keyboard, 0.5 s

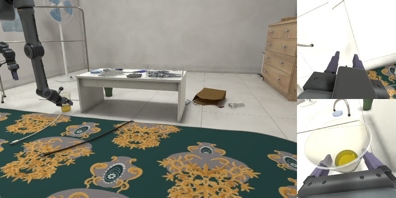R -692 516 1604, 9 54 83, 99 0 -10, 94. L -1137 320 1714, 3 100 9, 70 4 -71, 44. Base. Camera 584, 0 29 96, 100 1 0

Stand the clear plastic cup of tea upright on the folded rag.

R> x9
